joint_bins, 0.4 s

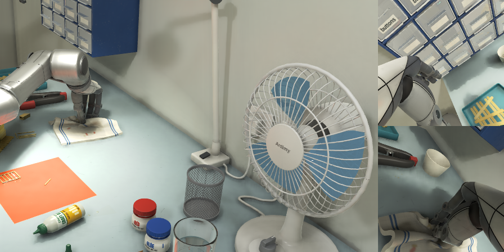R joints 45 53 -45 97 64 -56 8, 715 -253 19, 2 2 -100, 79 61 2, 0, tips 16 38 135, 26 53 135, 9 55 136, -11 51 132. L joints 65 53 -38 121 56 -102 66, 646 191 270, 0 0 -100, -100 0 0, 104, tips 9 10 133, 25 -112 135, 7 -113 135, -11 -113 131. Torso joints 604. Camera 175 -1361 618, 58 68 -44, 79 -61 9

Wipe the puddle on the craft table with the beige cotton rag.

126 139 135 111 154 133 96 0 128 128 128 128 128 128 128 128 128 128 128 128 128 128 128 128 128 128 128 255 128 128 128 128 128 128 128 128 128 128 128 128 128
